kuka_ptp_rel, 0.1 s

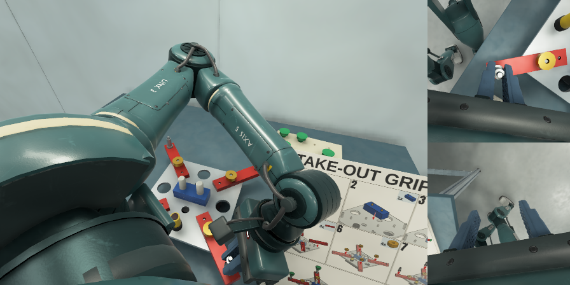R joints 98 97 -95 124 -89 93 -110, 309 -421 167, 0 0 -100, -68 -73 0, 60. L joints 93 37 -106 138 -78 90 -118, 202 161 117, -33 24 -91, 61 80 0, 12. Torso joints 407. Base. Head 50 40. Camera 84 65 524, 49 59 -64, 76 -64 0

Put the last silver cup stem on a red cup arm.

L: PTP_REL {A1 -0.39, A2 -0.13, A3 -0.30, A4 -0.19, A5 -0.57, A6 -0.17, A7 -0.02}
L: GRIP(0.0)
